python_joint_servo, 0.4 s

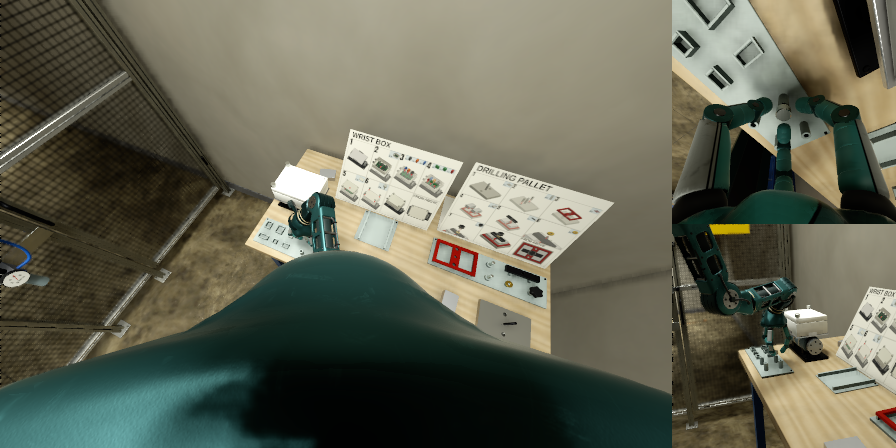R joints -8 12 84 40 -92 98, 442 119 49, -1 0 -100, 5 -100 0, 32, tips 0 -25 152, 21 12 153, -21 12 152. Torso joints 826. Base. Camera 93 1 853, 45 1 -89, 1 -100 0
arm.servo_j([-0.133, 0.214, 1.467, 0.692, -1.611, 1.706])
arm.gripper.move(0.032)
arm.move_thumb(0.000, -0.025, 0.152)
arm.move_index(0.021, 0.012, 0.153)
arm.move_middle(-0.021, 0.012, 0.152)
torso.move(0.826)
base.move(0.000, 0.000, 0.000)

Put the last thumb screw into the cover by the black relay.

arm.servo_j([-0.133, 0.213, 1.454, 0.693, -1.598, 1.695])
arm.gripper.move(0.022)
arm.move_thumb(0.000, -0.018, 0.153)
arm.move_index(0.014, 0.008, 0.153)
arm.move_middle(-0.014, 0.009, 0.153)
